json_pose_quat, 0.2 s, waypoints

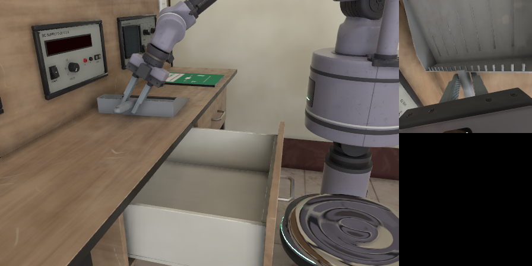R 687 348 798, 47 19 -86, -88 -1 -48, 29. Camera 238 1192 1083, 25 -89 -37, -96 -26 -1
{"arm": {"position": [0.687, 0.348, 0.798], "rotation": [0.238, -0.702, 0.662, -0.112], "gripper": 0.029}}

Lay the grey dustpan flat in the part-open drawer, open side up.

{"arm": {"position": [0.670, 0.347, 0.797], "rotation": [0.242, -0.725, 0.637, -0.101], "gripper": 0.026}}
